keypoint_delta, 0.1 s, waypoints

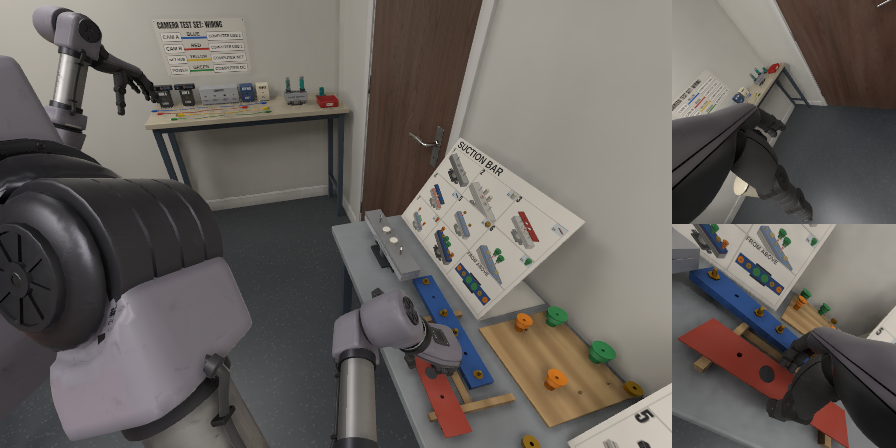R 187 602 322, 0 100 0, 98 0 21, 45, tips 15 16 124, 23 77 125, 5 77 125, -11 40 61, -27 38 55. L -555 277 896, 0 100 0, -35 0 -94, 96, tips 15 12 123, 26 -105 124, 5 -106 125, -16 -106 122, -40 -102 103. Base. Camera 623, 0 62 79, 100 -1 0

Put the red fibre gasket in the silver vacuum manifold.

R500496500514500502486500498t501512498i499494499m500493498r500500499l500500499 B500500501
